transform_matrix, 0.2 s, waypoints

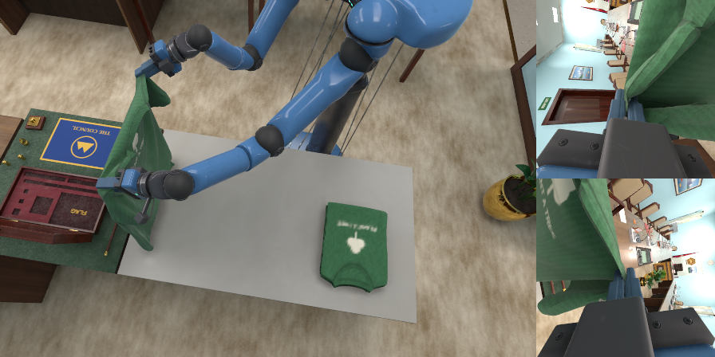R 703 -13 594, 92 -2 -39, 38 -20 90, 6. L 870 325 594, 87 -42 -26, -23 12 -97, 7. Base. Camera 594 755 1396, -17 -35 -92, -94 35 4
right matrix: 0.092 0.383 0.919 0.703 0.981 -0.196 -0.016 -0.013 0.174 0.903 -0.394 0.594; gripper: 0.006
left matrix: -0.437 -0.233 0.869 0.870 -0.899 0.118 -0.421 0.325 -0.004 -0.965 -0.261 0.594; gripper: 0.007
base: 0.000 0.000 0.000

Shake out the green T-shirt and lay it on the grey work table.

right matrix: 0.088 0.406 0.909 0.683 0.979 -0.205 -0.003 -0.004 0.185 0.890 -0.416 0.577; gripper: 0.000
left matrix: -0.453 -0.255 0.854 0.851 -0.892 0.124 -0.436 0.335 0.006 -0.959 -0.283 0.577; gripper: 0.006
base: 0.000 0.000 -0.001
